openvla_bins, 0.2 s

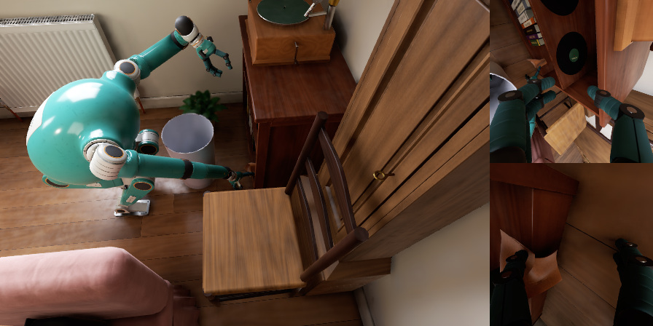R -3 113 1656, 45 25 86, -75 63 21, 126, tips 0 -76 145, 12 74 147, -12 74 147. L -93 -415 1195, 63 55 55, 74 -19 -65, 48, tips 0 33 145, 12 -32 146, -12 -31 146. Camera 1502, 0 -55 -84

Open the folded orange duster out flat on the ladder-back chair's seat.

127 127 126 125 123 132 255 128 129 128 128 127 129 128 128 128 128 128 128 128 128 128 98 128 128 128 128 128 128 128 128 128
